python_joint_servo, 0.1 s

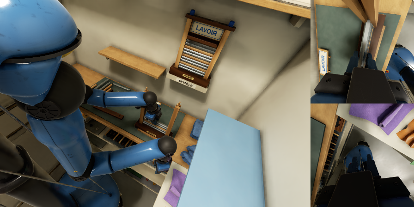R joints 35 -8 118 0 -110 0, 320 -385 981, 0 0 -100, -58 -82 0, 26. L joints -46 30 69 -8 -82 -30, 518 -185 996, 30 -10 -95, -93 -27 -26, 24. Torso joints 831. Base. Camera 39 -481 1696, 59 40 -70, 67 -73 15
right.servo_j([0.615, -0.147, 2.066, 0.001, -1.923, -0.001])
right.gripper.move(0.026)
left.servo_j([-0.796, 0.516, 1.204, -0.146, -1.435, -0.518])
left.gripper.move(0.024)
torso.move(0.831)
base.move(0.000, 0.000, 0.000)

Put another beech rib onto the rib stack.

right.servo_j([0.616, -0.148, 2.067, 0.001, -1.923, -0.001])
left.servo_j([-0.812, 0.495, 1.274, -0.150, -1.487, -0.509])
